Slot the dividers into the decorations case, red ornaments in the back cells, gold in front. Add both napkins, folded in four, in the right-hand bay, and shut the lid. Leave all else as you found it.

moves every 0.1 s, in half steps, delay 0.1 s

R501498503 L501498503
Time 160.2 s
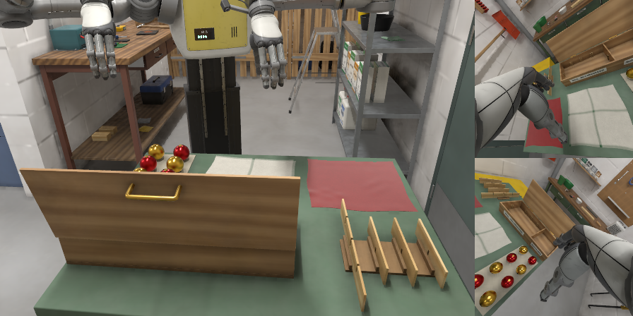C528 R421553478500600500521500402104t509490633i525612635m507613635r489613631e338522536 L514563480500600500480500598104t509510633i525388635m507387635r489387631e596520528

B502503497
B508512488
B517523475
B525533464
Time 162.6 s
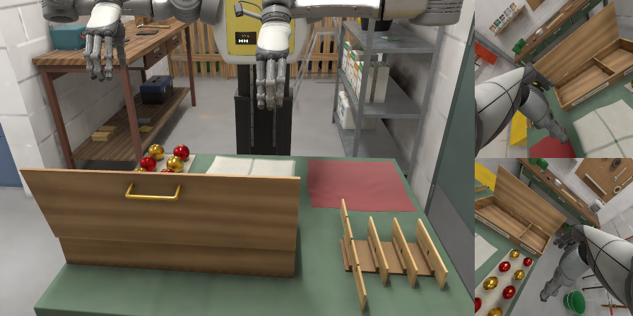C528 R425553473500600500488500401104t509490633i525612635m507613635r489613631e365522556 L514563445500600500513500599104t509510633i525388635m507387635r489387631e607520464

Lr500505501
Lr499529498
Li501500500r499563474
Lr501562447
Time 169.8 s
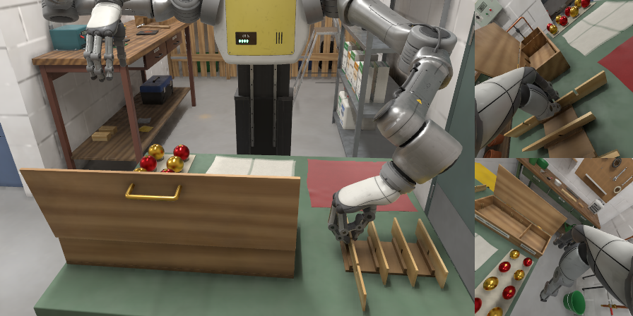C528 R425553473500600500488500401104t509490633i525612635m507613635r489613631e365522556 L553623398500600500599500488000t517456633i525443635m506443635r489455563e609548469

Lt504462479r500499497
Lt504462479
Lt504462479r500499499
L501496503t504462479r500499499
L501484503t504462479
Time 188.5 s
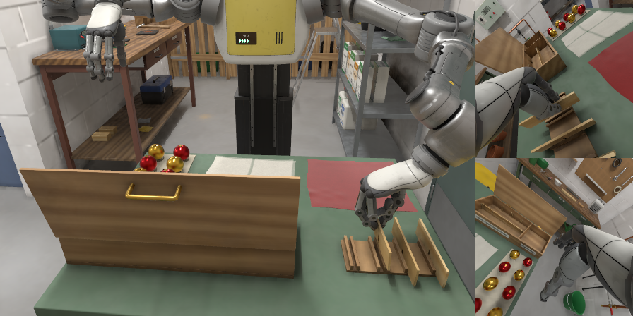C528 R425553473500600500488500401104t509490633i525612635m507613635r489613631e365522556 L565611398500600500599500488000t517458634i526444636m507443635r489455562e619538471

L472438507t502478491r500499499
L446464510t502478491r500498499
L427484514t502478491
L417496516t502478491
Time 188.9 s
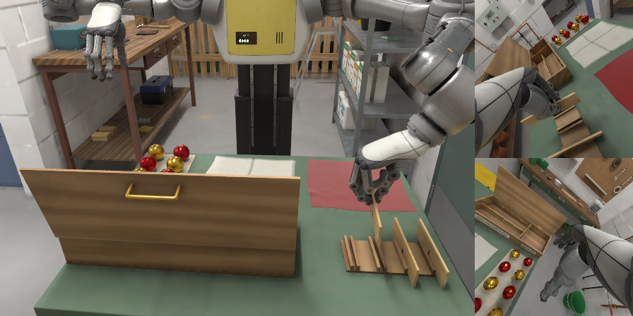C528 R425553473500600500488500401104t509490633i525612635m507613635r489613631e365522556 L559601399500600500599500488000t517458634i527444635m507442635r489454561e619533470

L413498518t502478491i496512495e463500484
L413498518t502478491e458498482
L413498518t502478491e457500484
L413498518t502478491
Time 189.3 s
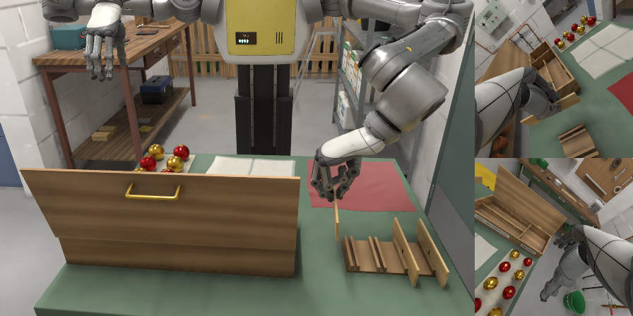C528 R425553473500600500488500401104t509490633i525612635m507613635r489613631e365522556 L539600402500600500599500488000t517458634i526444636m507442635r489453560e611532466

L414498516t503478491
L416498517t503478491
L414498516t503478491e444502486
L414498516t503478491e442498487
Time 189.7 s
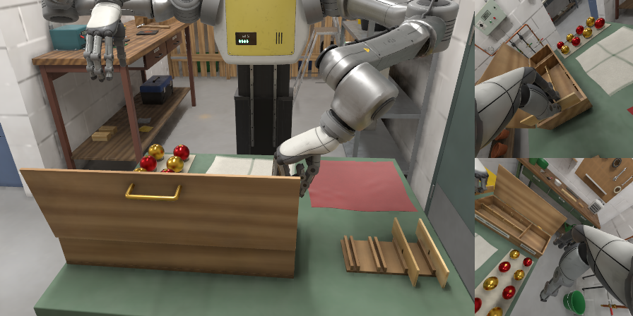C528 R425553473500600500488500401104t509490633i525612635m507613635r489613631e365522556 L521601405500600500599500488000t517458634i526444636m507442635r489453560e601533463

L416498517t503478491e436500485
L415498519t503478492
L416498517t503478492
L414498516t503478491
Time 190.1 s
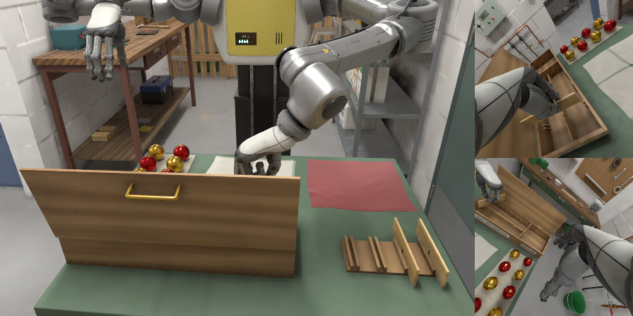C528 R425553473500600500488500401104t509490633i525612635m507613635r489613631e365522556 L502601409500600501599500487000t517458634i526444636m507442635r489453560e588533461

L416498517t503478491
L416498517t503478491i496513494e425500499
L416502517t503478491
L417506516t503478491
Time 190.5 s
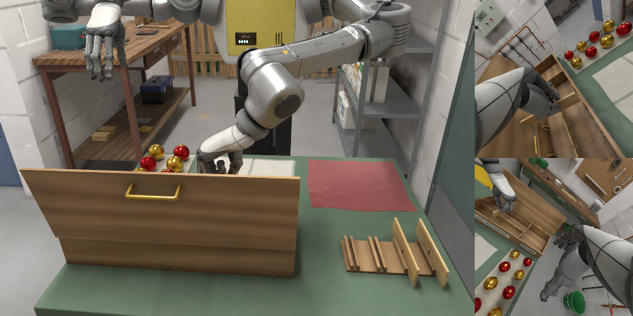C528 R425553473500600500488500401104t509490633i525612635m507613635r489613631e365522556 L484601412500600501599500488000t517458634i526444636m507442635r489453560e573533460

L431514514
L451518510
L472516507
hold
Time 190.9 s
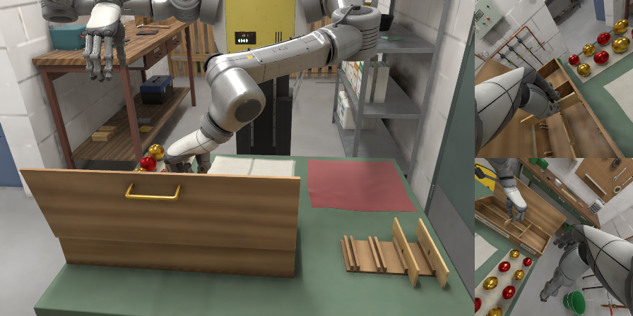C528 R425554473500600500488500401104t509490633i525612635m507613635r489613631e365522556 L470604414500600501599500487000t517458634i527444635m507442635r489453560e561536462

hold
hold
hold
L504498502500496504500
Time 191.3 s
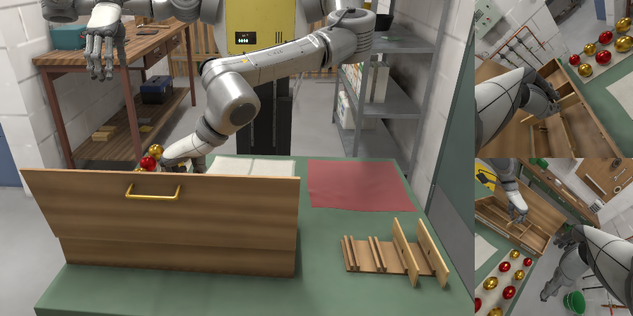C528 R425553473500600500488500401104t509490633i525612635m507613635r489613631e365522556 L470605414500600500599500488000t517458634i527444635m507442635r489453560e561537462

L504500500501492507500
L507500499502488510500
L506500501502490510500
L506500501502494505500
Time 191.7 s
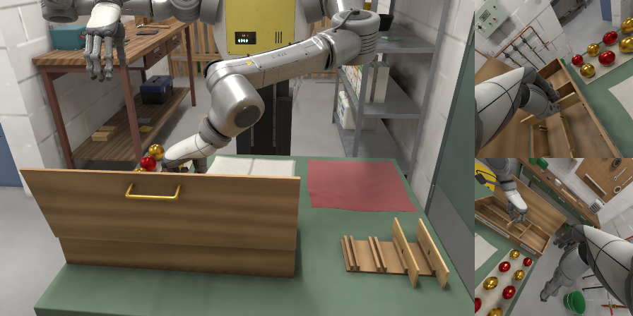C528 R425553473500600500488500401104t509490633i525612635m507613635r489613631e365522556 L470605413495600501600505494000t517458634i527444635m507442635r489453560e566538462

L504498502e493500501
Le491496500
hold
hold
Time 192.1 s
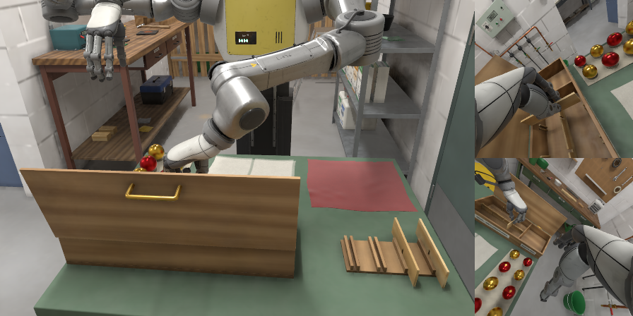C528 R425554473500600500488500401104t509490633i525612635m507613635r489613631e365522556 L470605413493600502600507495000t517458634i527444635m507442635r489453560e566538461

L503500504
L503508504
L501514503
L501516503
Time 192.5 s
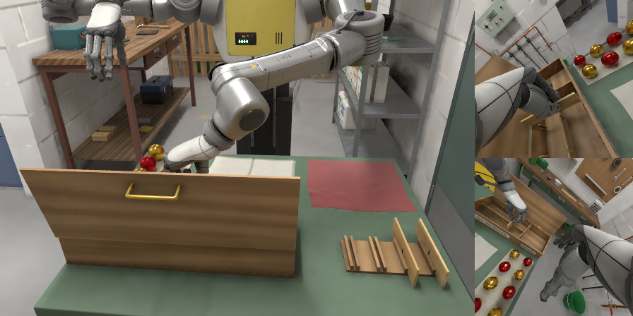C528 R425553473500600500488500401104t509490633i525612635m507613635r489613631e365522556 L470607413493600502600507495000t517458634i527444635m507442635r489453560e566539462

L503518504i495514494
L503516504
L503512504
L503508504
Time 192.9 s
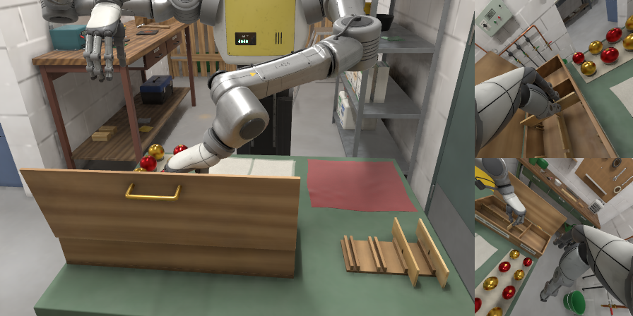C528 R425553473500600500488500401104t509490633i525612635m507613635r489613631e365522556 L470610413493600502600507495000t517458634i524443636m507442635r489453560e565541462

L504504502499502502500
L502500501
L502498501500500500500
hold
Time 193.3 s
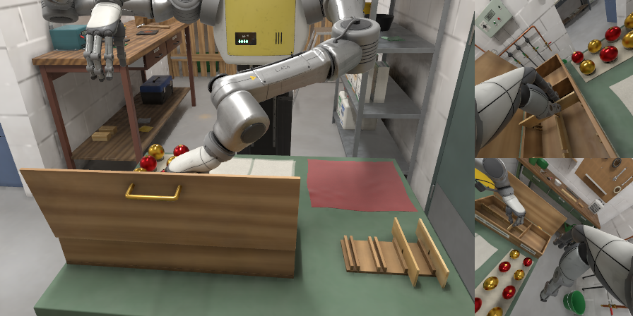C528 R425553473500600500488500401104t509490633i525612635m507613635r489613631e365522556 L470612414493600502600507494000t517458634i524443636m507442635r489453560e564542462

hold
L504498500503502499500
L505498498504506500500
L505498498507508499500
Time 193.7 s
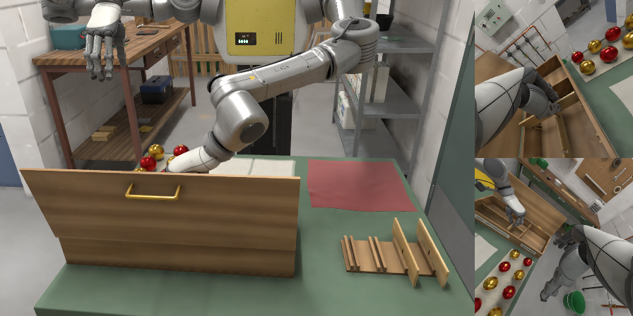C528 R425553473500600500488500401104t509490633i525612635m507613635r489613631e365522556 L470612413493600503600507493000t517457634i524443636m507442635r489453560e563543463

L504500500507508499500t503479492i498516493m499507497
hold
hold
L503496504500502500500
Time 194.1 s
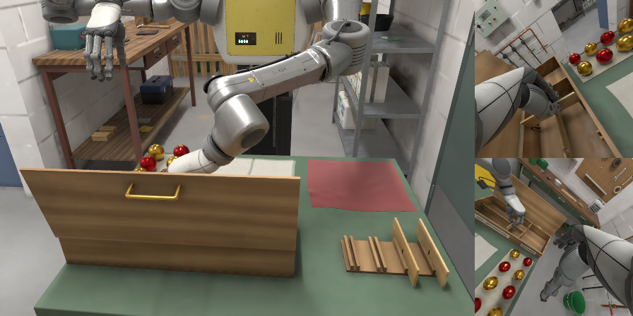C528 R425553473500600500488500401104t509490633i525612635m507613635r489613631e366522556 L470612413494600507599507490000t517458634i525444636m507442635r489453560e559543464

Lt503479491i496514494
hold
hold
L503498504498498499500
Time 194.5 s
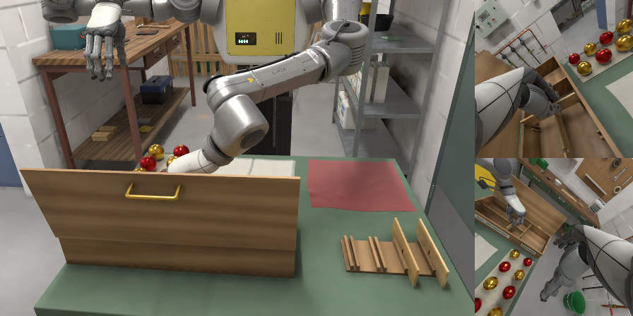C528 R425553473500600500488500401104t509490633i525612635m507613635r489613631e365522556 L470612413494600507599507489000t517458634i525444636m507442635r489453560e558543464

L504498506497498501500
L504496506497498501500
L504496506497498501500
hold
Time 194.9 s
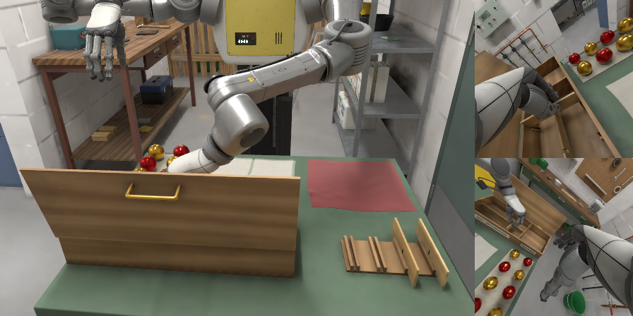C528 R425553473500600500488500401104t509490633i525612635m507613635r489613631e365522556 L470612413494600506599507490000t517458634i524444636m507442635r489453560e560543463

Lt503479492
hold
Lt503479492
L503498504t503479492
L503498504497498501500t503479492
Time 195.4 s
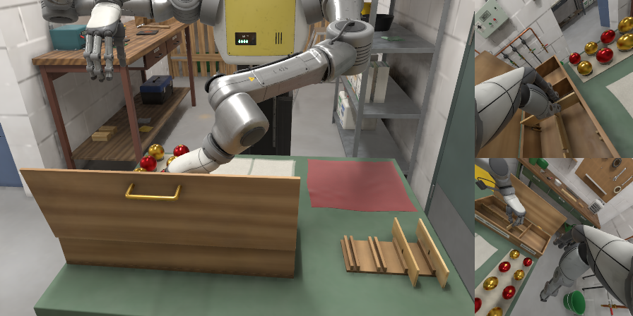C528 R425553473500600500488500401104t509490633i525612635m507613635r489613631e365522556 L470612414494600505599507490000t517458634i524444636m507442635r489453560e561543463

L503500504497496501500t503479492
L504502502497496501500t503479492
L504506502t503479492
L501506503t503479492
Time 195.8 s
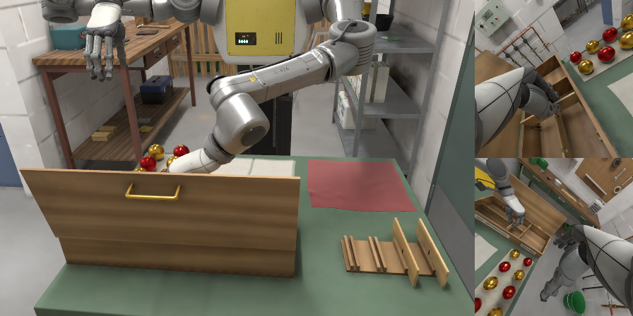C528 R425553473500600500488500401104t509490633i525612635m507613635r489613631e365522556 L470612413493600504599507492000t517458634i524444636m507442635r489453560e563543463

L501506503t502479492
Lt502479492
L503500504t502479492
Lt502479492
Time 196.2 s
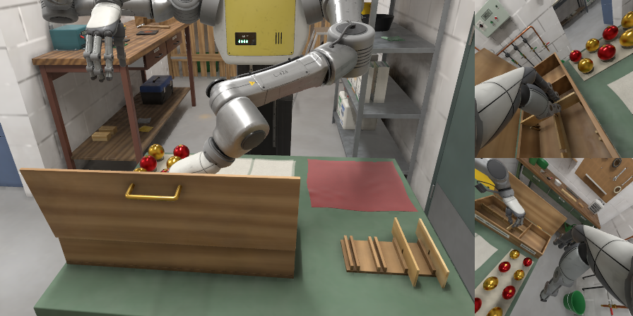C528 R425553473500600500488500401104t509490633i525612635m507613635r489613631e365522556 L470614413493600504599507492000t517458634i524444636m507442635r489453560e562544463

Lt502479492
Lt502479492i498514494
L503502504498500499500t502479492
L503506504t502479492
L505508504t502479492i496512495e488500503
L505508504t502479492
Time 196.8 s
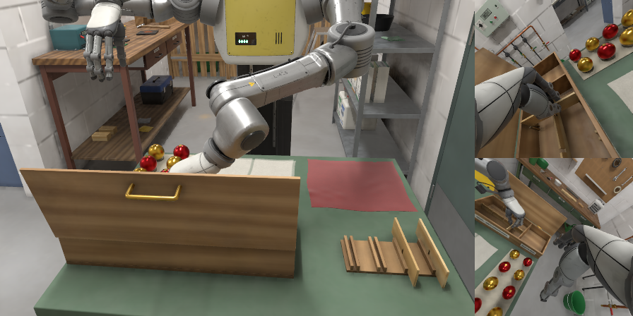C528 R425553473500600500488500401104t509490633i525612635m507613635r489613631e365522556 L470615413494600503599507492000t517458634i527444636m507442635r489453560e562544463

L503508504t502479492
L503510504t502480492i497513494
L504508502t502480492
L504508502t502480492
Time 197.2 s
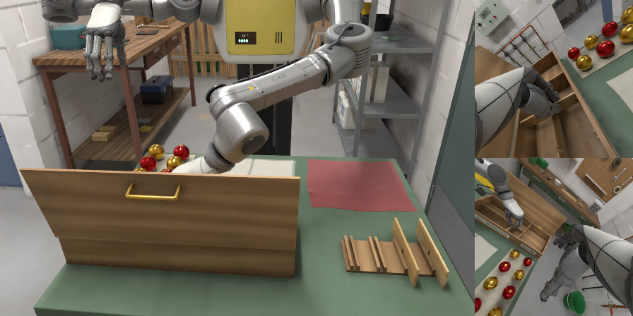C528 R425553473500600500488500401104t509490633i525612635m507613635r489613631e365522556 L470618413494600503599507492000t517458634i526444636m507442635r489453560e561545464

L503510504t502479492i496512495
L503510504t502479492
L503508504t502480492
L503508504t502480492i496513494
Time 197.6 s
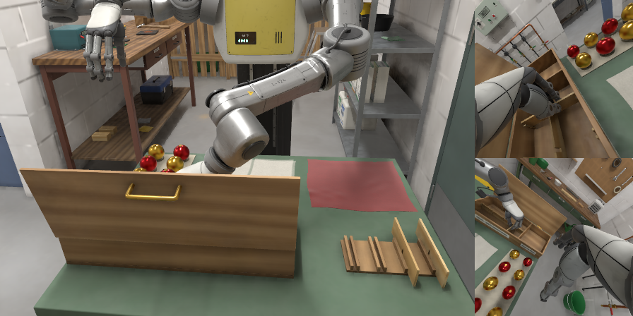C528 R425553473500600500488500401104t509490633i525612635m507613635r489613631e365522556 L470620413494600503599507492000t517458634i526444636m507442635r489453560e560547464

L503508504t502480492
L503508504t502480492
L503508504t503480492
L503508504t503480492
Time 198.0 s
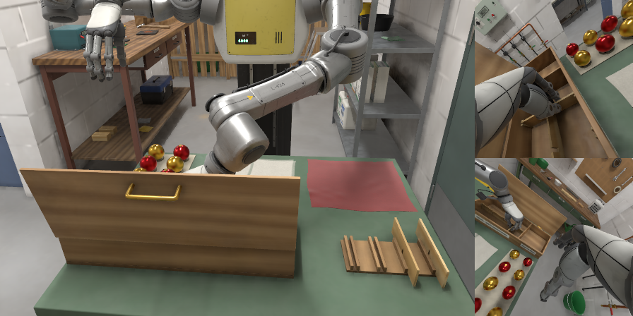C528 R425553473500600500488500401104t509490633i525612635m507613635r489613631e365522556 L470622413494600503599507492000t517458634i526444635m507442635r489453560e559549465

L503504504t503480492
Lt503480492
Lt503480492
Lt503480492
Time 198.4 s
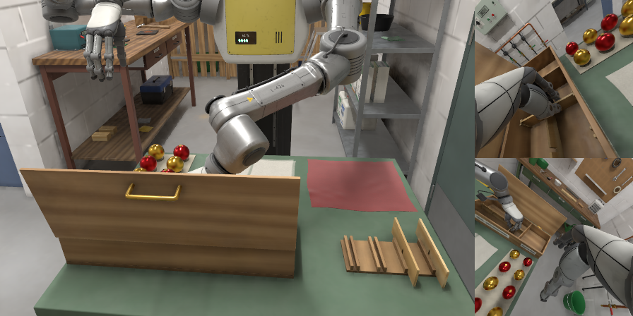C528 R425553473500600500488500401104t509490633i525612635m507613635r489613631e365522556 L470623413494600503599507492000t517459634i526444635m507442635r489453560e559549465

Lt502485494i497510496m499506497
Lt501495498i499503499m500502499
L503500504t500501500i500499500m500499500
hold
Li500499500m500499500
Lt500501500i500499500m500499500
Lt500502500i500497500m500497500
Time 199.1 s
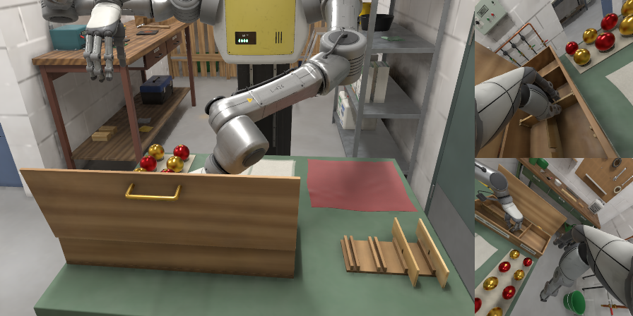C528 R425553473500600500488500401104t509490633i525612635m507613635r489613631e365522556 L470623413494600503599507492003t517460634i526442636m507440635r489453560e559549465

Lt499507500i500491500m500493500r500502503
Lt499509500i500489500m500491500r500503507
Lt499506500r500503507
Lm500496500r500502507
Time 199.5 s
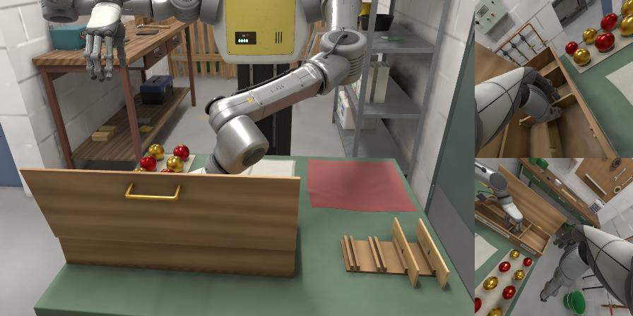C528 R425553473500600500488500401104t509490633i525612635m507613635r489613631e365522556 L470623413494600503599507492020t515468634i526432636m507432635r489456566e559549465

Lr500501505
hold
hold
hold
L505476504m500499500
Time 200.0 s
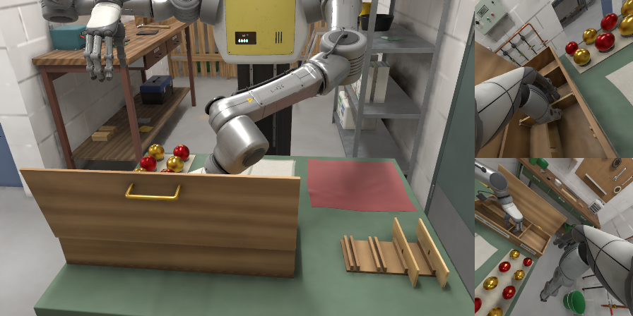C528 R425553473500600500488500401104t509490633i525612635m507613635r489613631e365522556 L470623413494600503599507492022t515468634i526430636m507431635r489457571e559549465

L505454504t500501500i499499500
L505428503m500499500
L510418503i500499500e520450485
L531430500t500502500i500499500m500499500
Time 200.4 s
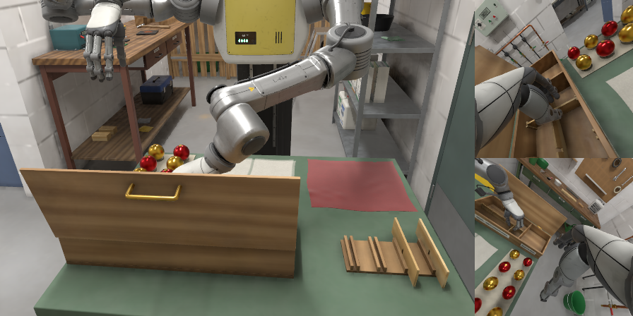C528 R425553473500600500488500401104t509490633i525612635m507613635r489613631e365522556 L471613414494600503599507492023t515469634i525430636m507430635r489457571e565541462

L555454496t500501500
L578478491501500498500
L590492488
L594498490501502498500e562498501
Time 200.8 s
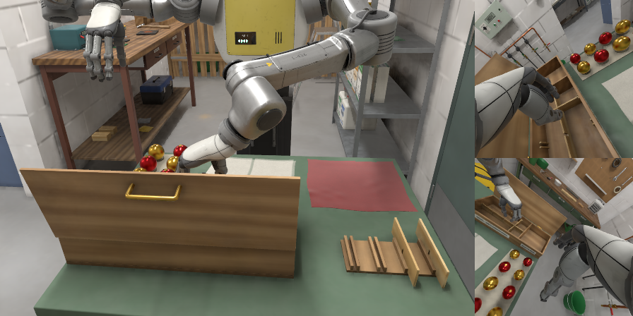C528 R425553473501600500488500401104t509490633i525612635m507613635r489613631e365522556 L483605412495600502600506492025t515470634i525429636m507429635r489457571e578537461

L594500490e559494502
L592498489499502497500e556496505
L592498489
L591498491
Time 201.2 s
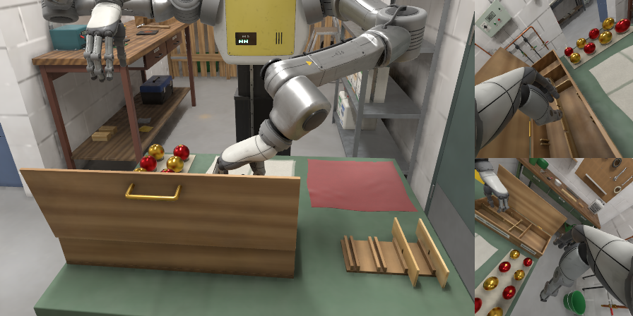C528 R425553473501600500488500401104t509490633i525612635m507613635r489613631e365522556 L502605409496600501599505491025t515470634i525429636m507429635r489457571e593536462

L592502489501500498500
L592498489e546500511
L592498489499502497500e543498512
L592498489e538496509
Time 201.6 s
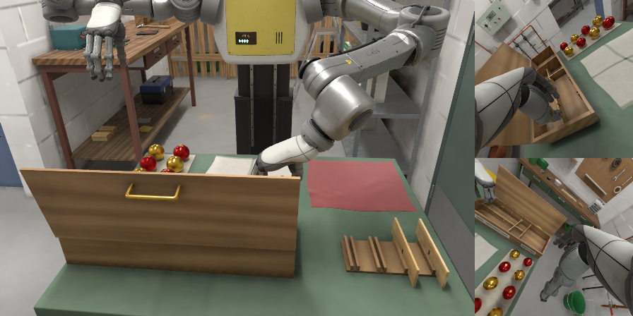C528 R425553473501600500488500401104t509490633i525612635m507613635r489613631e365522556 L521605406496600501600504491025t515470634i525429636m507429635r489457571e605536465

L590498488
L593500487501500498500
L592500489499502497500
L592498489499502497500
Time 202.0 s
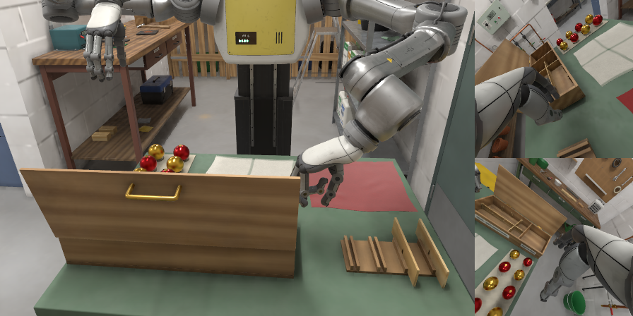C528 R425553473501600500488500401104t509490633i525612635m507613635r489613631e365522556 L537605403497600501599503490025t515470634i525429636m507429635r489457571e612536467

L592498489e524496509
L592498489501500498500
L592498489499502497500
L589500490499502497500
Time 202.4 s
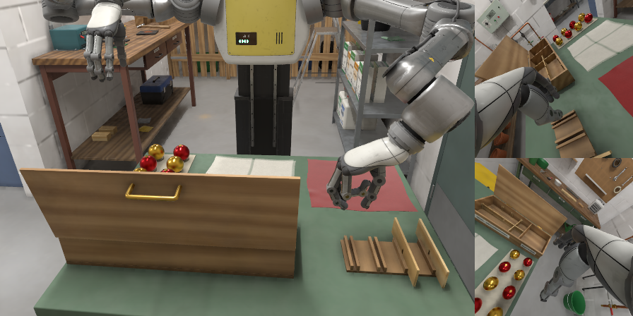C528 R425553473500600500488500401104t509490633i525612635m507613635r489613631e365522556 L556605400498600500599502489025t515470634i525429636m507429635r489457571e620535470

L588506489
L572524493e497510501
L554542495499500497500t500499500i500501500
L532548498m500501500
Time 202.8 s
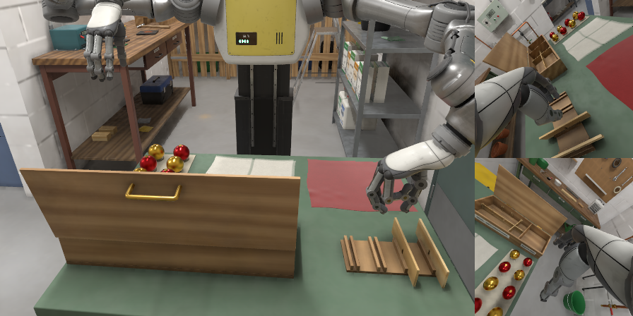C528 R426553473500600500488500401104t509490633i525612635m507613635r489613631e365522556 L575609398499600500599501488025t515470634i525429636m507429635r489457571e623538472

L517540502
L508520502
L503506504
hold
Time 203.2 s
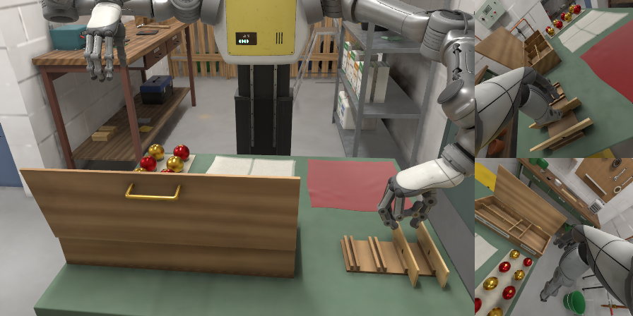C528 R425553473500600500488500401104t509490633i525612635m507613635r489613631e365522556 L579616397500600500599500488023t515469634i525430636m507430635r489457571e621541472

hold
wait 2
L499498502
L497498501
hold
